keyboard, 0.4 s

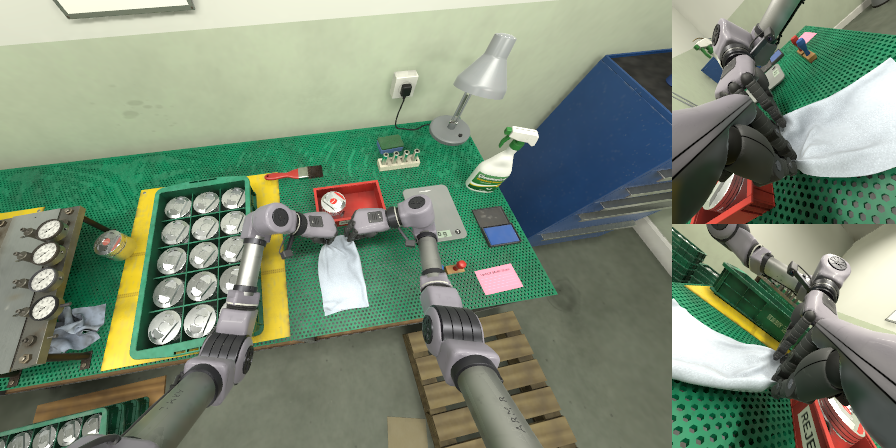R 46 706 304, -47 88 -1, -88 -47 -10, 0, tips 14 38 126, 21 49 125, 5 48 126, -12 43 56, -28 40 51. L -27 704 293, 11 99 7, -97 12 -18, 0, tips 14 -36 125, 21 -49 125, 5 -48 126, -12 -43 55, -28 -40 51. Base. Head 6 63. Camera 766, 0 89 45, 100 0 0

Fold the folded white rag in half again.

R> r3 s1 i4 L> d1 r4 s2 i5 j1
